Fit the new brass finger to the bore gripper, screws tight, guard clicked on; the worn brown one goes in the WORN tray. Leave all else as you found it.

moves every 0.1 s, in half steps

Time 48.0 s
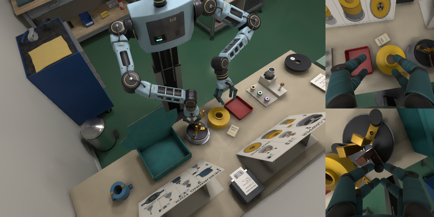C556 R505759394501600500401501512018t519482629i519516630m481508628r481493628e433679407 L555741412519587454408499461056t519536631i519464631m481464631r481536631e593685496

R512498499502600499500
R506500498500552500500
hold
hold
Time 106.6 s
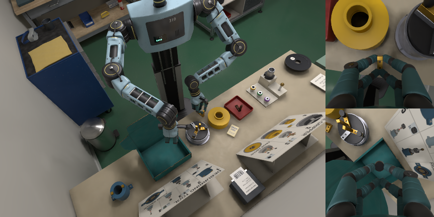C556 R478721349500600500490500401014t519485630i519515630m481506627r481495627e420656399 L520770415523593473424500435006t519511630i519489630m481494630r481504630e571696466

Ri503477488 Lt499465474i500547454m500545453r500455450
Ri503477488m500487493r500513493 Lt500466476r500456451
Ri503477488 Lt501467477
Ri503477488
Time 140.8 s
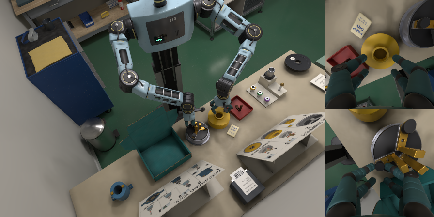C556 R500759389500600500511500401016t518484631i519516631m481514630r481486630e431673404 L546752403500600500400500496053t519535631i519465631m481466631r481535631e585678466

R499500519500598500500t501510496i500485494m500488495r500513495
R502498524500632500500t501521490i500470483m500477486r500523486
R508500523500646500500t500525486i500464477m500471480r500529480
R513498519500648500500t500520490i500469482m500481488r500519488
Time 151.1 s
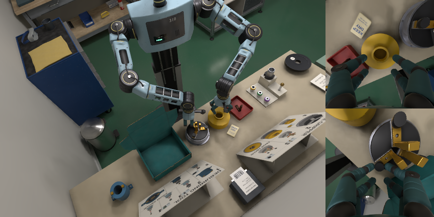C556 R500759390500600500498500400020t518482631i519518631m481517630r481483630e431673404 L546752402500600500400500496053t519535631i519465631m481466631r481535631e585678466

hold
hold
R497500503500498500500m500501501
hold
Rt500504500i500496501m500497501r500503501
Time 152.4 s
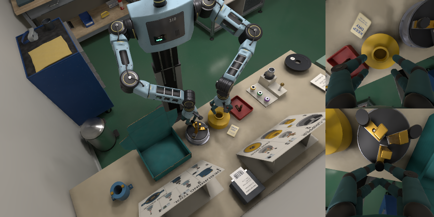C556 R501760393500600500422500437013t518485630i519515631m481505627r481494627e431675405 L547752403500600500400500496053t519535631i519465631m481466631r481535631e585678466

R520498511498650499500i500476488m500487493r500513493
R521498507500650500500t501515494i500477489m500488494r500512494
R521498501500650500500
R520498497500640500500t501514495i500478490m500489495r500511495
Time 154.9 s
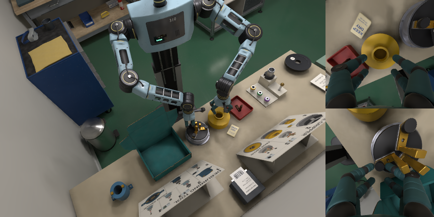C556 R500760389500600500511500401022t518481631i519519631m481518631r481481631e431673404 L546752402500600500400500496053t519535631i519465631m481466631r481535631e585678466

R498498501500498500500
hold
R499500502
hold
hold
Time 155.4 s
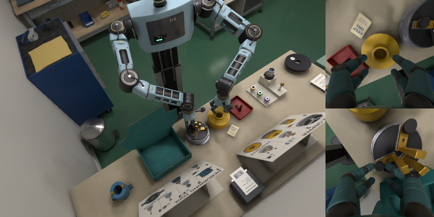C556 R500760389500600500512500401022t518481631i519519631m481519631r481481631e431673404 L546752402500600500400500496053t519535631i519465631m481466631r481535631e585678466

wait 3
Rt500504500i500495500m500496500r500504500
R497498505500510500500
R499498511500550500500t500501500i500499500m500498500r500501500
R499498519500598500500t500511495i500481492m500483493r500517493
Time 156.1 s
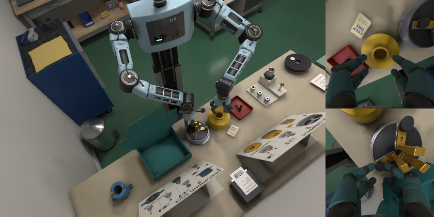C556 R500760390500600500496500400018t518483631i519517632m481516631r481484631e431673404 L546752402500600500400500496053t519535631i519465631m481466631r481535631e585678466

R502500522500632500500t500522489i500466480m500469482r500531482
R506500523499646498500t500524487i500463476m500468479r500533479
R512498522499648498500t500523489i500465479m500478486r500522486
R515498519499650498500t500521491i500468482m500481489r500519489
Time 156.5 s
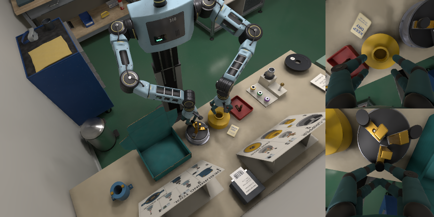C556 R502760393500600500422500438013t518486630i519515631m481505626r481495626e431675405 L547752402500600500400500496053t519535631i519465631m481466631r481535631e585678466

R518498514500650500500t501520491i500469483m500482490r500518490
R521498509500650500500t501519492i500471484m500484491r500517491e522514511
R521498503500648500500t500517493i500473486m500486492r500515492e523512510
R518498499500640500500t500516494i500475488m500487494r500513493
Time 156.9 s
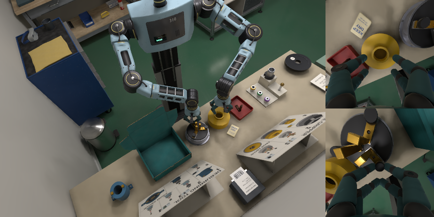C556 R506760394500600500402500522014t518485630i519515631m481505627r481495627e434678406 L547752403500600500400500496053t519535631i519465631m481466631r481535631e585678466

R512498499500600500500t500515494i500476489m500489494r500511494
Rt500514494i500478490m500490495r500510495
R499498502498516499500t500513495i500480491m500491496r500509496
Rt500512495m500493496r500508496
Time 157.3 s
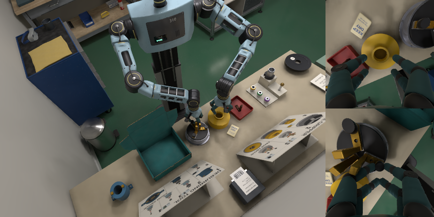C556 R507760394500600500415500553014t518485630i519515631m481506627r481494627e436679407 L547752402500600500400500496053t519535631i519465631m481466631r481535631e586678466

Rt500512496i500482492m500493497r500507497
Rt500511496i500482493m500494497r500506497
Rt500509497i500487495m500495498r500505498
Rt500503499i500495498m500498499r500502499
R497500503500490500500t500499500i500501500m500501500r500499500
R489500505500450500500t500497500i500503500m500503500r500497500
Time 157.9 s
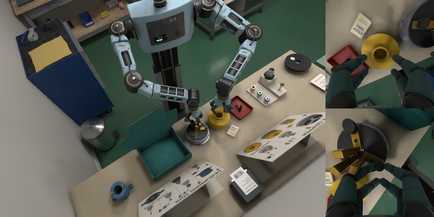C556 R507760394500600500414500552017t518483631i519516631m481507628r481493628e435679407 L547752402500600500400500496053t519535631i519465631m481466631r481535631e586678466

R483500507500402500500
R476498504500368500500
R475498500501354502500
R474498497501352502500m500506502r500494502
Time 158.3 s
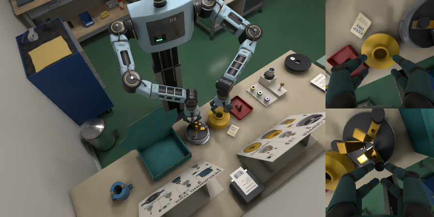C556 R504760395500600500401500487021t518481631i519518631m481509628r481491628e433677406 L547752403500600500400500496053t519535631i519465631m481466631r481535631e585678466

R475498490500350500500m500508502r500492502
R477498485500352500500m500507502r500493502
R483498484500352500500m500505502r500495502
R488498480501352502500r500497501
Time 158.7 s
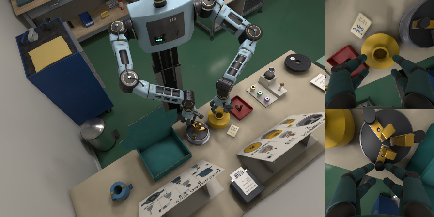C556 R500760392500600499448500415021t518481631i519519631m481516630r481484630e431674404 L546752403500600500400500496053t519535631i519465631m481466631r481535631e585678466

R492500479501358502500m500502501r500498501
R496500485500400500500
R498498494500448500500m500501500
Rr500499500
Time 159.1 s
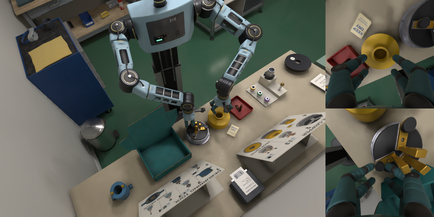C556 R500760389500600500510500401021t518481631i519519631m481518631r481482631e431672404 L547752402500600500400500496053t519535631i519465631m481466631r481535631e585678466

hold
hold
Rt500504500i500496500m500496500r500504500
R499498502500508500500t500509497i500486495m500486495r500514495
R498498509500550500500t500521490i500467482m500468483r500533483
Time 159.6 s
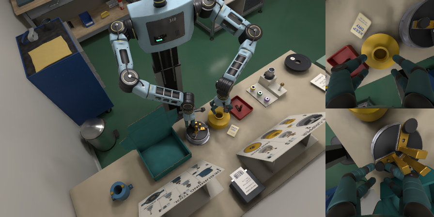C556 R500760389500600500511500401016t518484631i519517631m481514630r481486630e432672404 L546752402500600500400500496053t519535631i519465631m481466631r481535631e586678466

R500498516499598498500t500525486i500461474m500464476r500536476
R504498524499634498500t500523488i500464477m500476483r500525483
R508498523499646498500i500464478m500476484r500524484
R512498522499648498500t501522489i500466479m500477485r500523485
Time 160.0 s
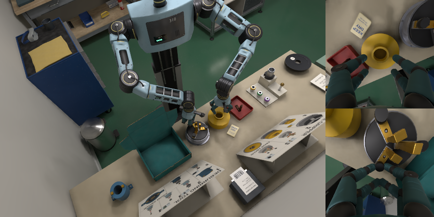C556 R500760392500600500447500415013t518485630i519515630m481505626r481495626e431674404 L546752403500600500400500496053t519535631i519465631m481466631r481535631e586678466

R515498517500648500500t501521490i500467481m500478487r500522487
R518498512500650500500m500479487r500521487
R521498507500650500500t500520491i500468482m500480488r500520488
R521498503499650498500t500519491i500469483m500481488r500519488
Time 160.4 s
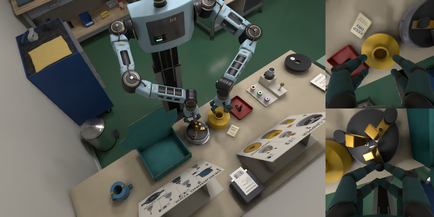C556 R504760395499600500401499489013t519485630i519515630m481505627r481495627e433677406 L547752403500600500400500496053t519535631i519465631m481466631r481535631e586678466

R520498499498640499500i500470484m500482489r500519489
R512498497498600499500t500518492i500471484r500518489
Ri500471485m500483490r500517490
R499498502500516500500i500472485
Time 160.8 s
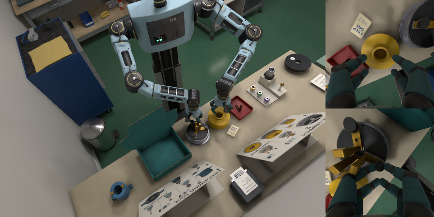C556 R507760394500600500414500551013t518485630i519515630m481505627r481495627e436679407 L547752402500600500400500496053t519535631i519465631m481466631r481535631e586678466

R497498503t500517492
hold
Rt500513495i500479490m500488493r500513493
Rt500505499i500492498m500496498r500504498
R497498503499492498500t500499500i500501500m500501500r500499500
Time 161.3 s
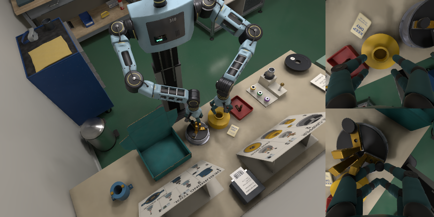C556 R507760394500600500415500552014t518484630i519515631m481506627r481494627e436679407 L547752402500600500400500496053t519535631i519465631m481466631r481535631e586678466

R489498505499450498500t500498500i500502500m500502500r500498500
R483498507500404500500
R476498504500368500500
R475498500500364500500
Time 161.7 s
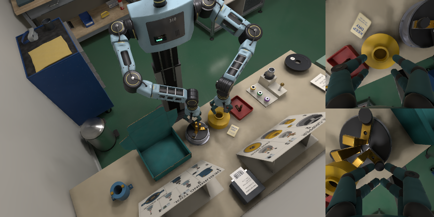C556 R505760395500600500400500510019t518482630i519518631m481508627r481492627e434678406 L546752403500600500400500496053t519535631i519465631m481466631r481535631e585678466

R482500501500402500500
R490500501500448500500
hold
hold
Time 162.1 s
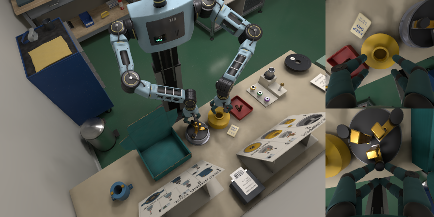C556 R503760394500600500406500466019t518482630i519518631m481508627r481492627e432676405 L546752402500600500400500496053t519535631i519465631m481466631r481535631e585678466

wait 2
Rt500502500
R496498501
Ri500500499
Rt500501499
R498498501
Rt500502499
hold
Ri500500501
Rt500497501i500498501m500506504r500494504
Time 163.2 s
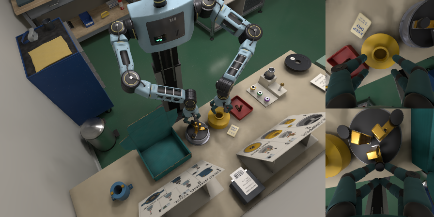C556 R503760394500600500406500467018t518483630i519518630m481508627r481492627e432676405 L547752403500600500400500496053t519535631i519465631m481466631r481535631e585678466

R496498501500502500500
Ri500496500
Rt500513495i500480491m500483492r500517491
R503498503500526500500t500528486i500462475m500463475r500537474
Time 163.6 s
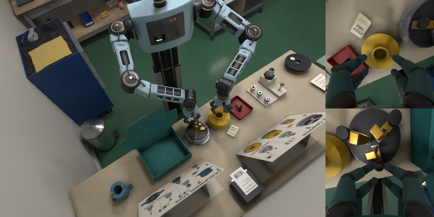C556 R503760394500600500405500467016t518483630i519515630m481510630r481491630e432676405 L546752402500600500400500496053t519535631i519465631m481466631r481535631e586678466

R512498505500572500500t501534479i500456463m500458463r500542462
R518498504500616500500t501530482i500459467m500466470r500534470
R520498499498640499500t501528485i500460471m500467474r500533474
R518498497498620499500t500526486i500462473m500469476r500531476
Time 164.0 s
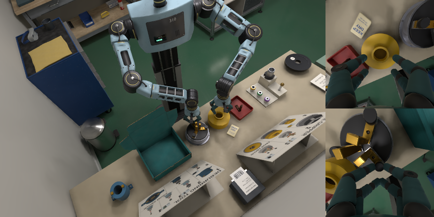C556 R505760394500600500402500522013t519485629i519514630m481505627r481496627e434678407 L546752403500600500400500496053t519535631i519465631m481466631r481535631e586678466

R510498497499576498500t500525487i500463474m500470477r500530477
R503498497500532500500i500464475m500471478r500529478
Rt501524488i500464476m500472479r500528479
R498498501i500465477m500472480r500528480
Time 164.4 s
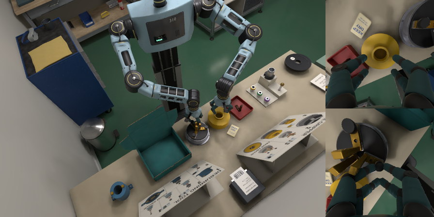C556 R507760394499600500415499552013t517485629i519514630m481505628r481496627e436679408 L546752403500600500400500496053t519535631i519465631m481466631r481535631e585678466

Rt501523489
Rt501512495i500480490m500485491r500515491
Rt500501500i500501500m500500499r500500499
R494498502499474498500t500498500i500502500m500502500r500498500
R487498506499426498500
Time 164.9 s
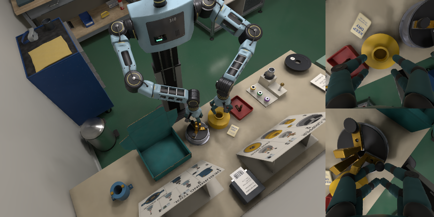C556 R507760394500600500411500546018t518483630i519517630m481508628r481493628e436679407 L547752402500600500400500496053t519535631i519465631m481466631r481535631e585678466

R479498506500382500500
R474498505500360500500
R477498500500380500500
R486500502500426500500
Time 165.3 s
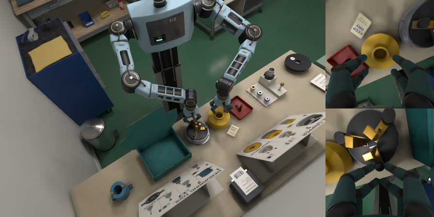C556 R503760394500600500404500473019t518482629i519517630m481508628r481493628e433677406 L546752402500600500400500496053t519535631i519465631m481466631r481535631e586678466

hold
hold
hold
hold
Rt501501502i500502501m500506503r500493503
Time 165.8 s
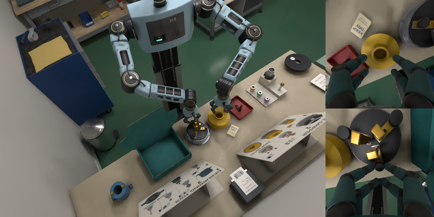C556 R503760394500600500406500467019t518482629i519517630m481508628r481493628e432676405 L546752403500600500400500496053t519535631i519465631m481466631r481535631e586678466

hold
Rt501502501
R499498502500510500500t500505498i500491497m500493498r500506498
R505500503500550500500t500519491i500470485m500473485r500527485
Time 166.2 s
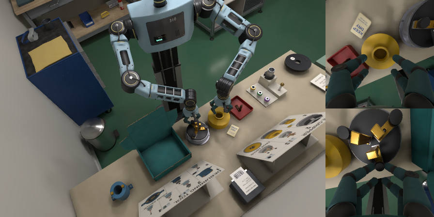C556 R503760394500600500405500470016t518484631i519516630m481509629r481491629e432676405 L547752403500600500400500496053t519535631i519465631m481466631r481535631e585678466

R513500503500596500500t500528483i500458471m500461470r500539470
R518498499500630500500t500525486i500463476m500470477r500530478
R518498497500636500500t501523488i500466479m500473481r500527481
R512498499499600498500t502521490i500467481m500475483r500526484
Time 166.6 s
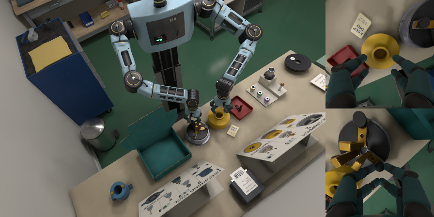C556 R506760394500600501408499540013t517486629i519515630m481505627r481495627e435679407 L547752403500600500400500496053t519535631i519465631m481466631r481535631e585678466

Rt502520491i500468482m500476484r500524485
Ri500469483m500476485
Rt501518492i500471484m500477486r500523486
R495498495500502500500i499473485m500478487r500521487
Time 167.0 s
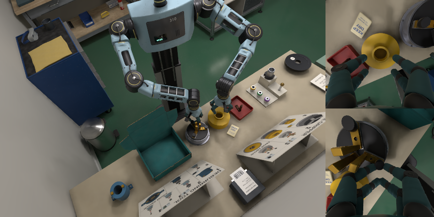C556 R507760394500600500415500552012t518486630i519514630m481505628r481495628e436679407 L547752403500600500400500496053t519535631i519465631m481466631r481535631e585678466

Rt501517493i499474487m500480488r500520488
Rt501516493i499475487m500481488r500519489
Rt501512495i499481491m500486492r500514492
Rt500504499i500493498m500495498r500505498
Rt500499500i500501500m500501500r500499500
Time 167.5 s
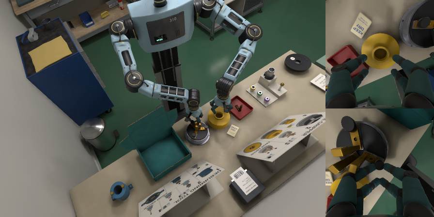C556 R507760394500600501415500553013t517485630i519515630m481506628r481494628e436679408 L547752403500600500400500496053t519535631i519465631m481466631r481535631e585678465

Rt500497500i500503500m500503500r500497500
Rt500496500i500504500m500504500r500496500
hold
Ri500501500
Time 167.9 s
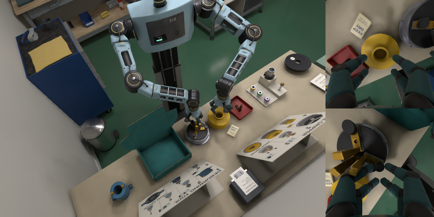C556 R507760394500600500415500553022t517481630i519519631m481510629r481490628e436679407 L546752402500600500400500496053t519535631i519465631m481466631r481535631e585678466

Ri500499500
R499494502
R499468502
R496434501498498501500t501501500i500501500m500506501r500494501
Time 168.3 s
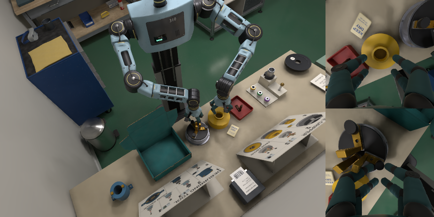C556 R507757394500600500415500553021t517480630i519518630m481510629r481490629e435679407 L547752402500600500400500496053t519535631i519465631m481466631r481535631e585678466

R494400500496496501500t501500500m500508501r500492501
R489380497494492502500t501500501i500502501m500508502r500492502
R486370493495488503500
R483366492493486506500m500503501r500496501
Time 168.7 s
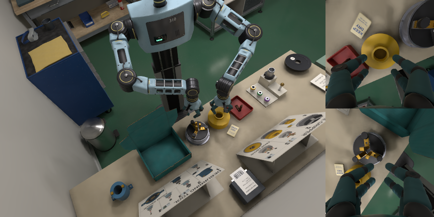C556 R505737393499600496413501548023t518480631i519520631m481519631r481482630e431670403 L546752403500600500400500496053t519535631i519465631m481466631r481535631e586678466

R481366491491484506500t500499500i500501500
R478366489489482507500
R471366485489480505500m500501501
R464370481489478505500m500501500
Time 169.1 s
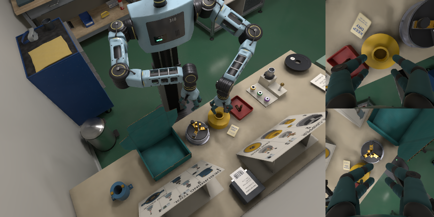C556 R502714390497599490408502539025t518479631i519521631m481520631r481480631e427658400 L547752402500600500400500496053t519535631i519465631m481466631r481535631e585678466

R448376475487474506500
R434384470485470506500
R420398464483464505500
R408410459481462505500 L496502501
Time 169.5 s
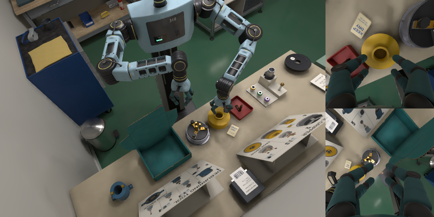C556 R491695384498598480402503521025t518479631i519521631m481520631r481480631e417648399 L547752403500600500400500496053t519535631i519465631m481466631r481535631e586678466

R398426453481460505500 L496520501
R389436451480458503500e390470523 L496542499
R387446450480458503500 L498560499
R387450452482458503500 L498564499
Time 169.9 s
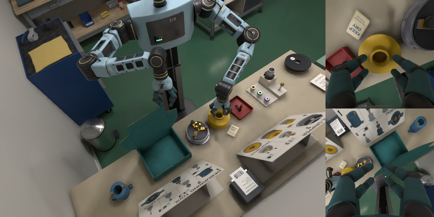C556 R473684376504595468400502496025t518479631i519521631m481520631r481480631e398643403 L546760402500600501400500496053t519535631i519465631m481466631r481535631e584680465

R402458458484464502500 L498556501
R420466466486470502500 L499546502
R451480480490482503500 L501528502
hold
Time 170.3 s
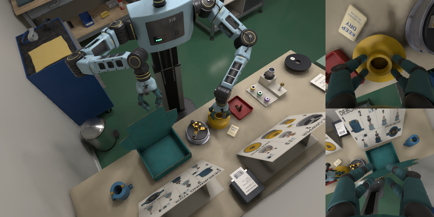C556 R460678370509592462402501479025t518479631i519521631m481520631r481480631e383643410 L546767402500600500400500496053t519535631i519465631m481466631r481535631e581684464

R496496499
hold
hold
hold
hold
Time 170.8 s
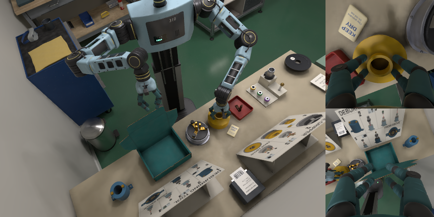C556 R460678370508592462402500479025t518479631i519521631m481520631r481480631e383643410 L546767402500600500400500496053t519535631i519465631m481466631r481535631e581684464

hold
R501498504
hold
hold
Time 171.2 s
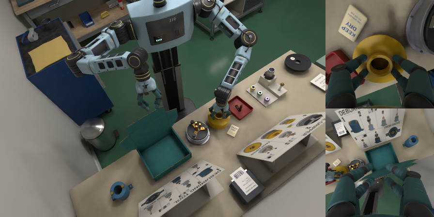C556 R460678370508592462402500479025t518479631i519521631m481520631r481480631e383643410 L546767402500600500400500496053t519535631i519465631m481466631r481535631e581684464

hold
R499500504
hold
Lt500488500i500512500m500511500r500488500
Lt500490499i500515498m500515498r500485498
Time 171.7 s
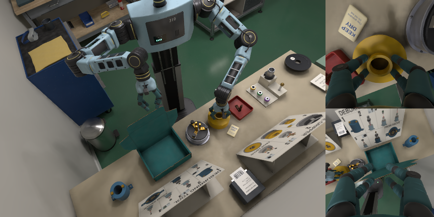C556 R460678370508592462402500479025t518479631i519521631m481520631r481480631e383643410 L546767402500600500400500496042t519529631i519470631m481469631r481530631e581684464

Lt500497500i500504500m500503500r500497500
Lt500494499i500510498m500511498r500489498
Lt500477492i500533487m500534487r500465486
Lt500464482i500550469m500551469r500448468
Lt499463481i500552465m500553465r500447464
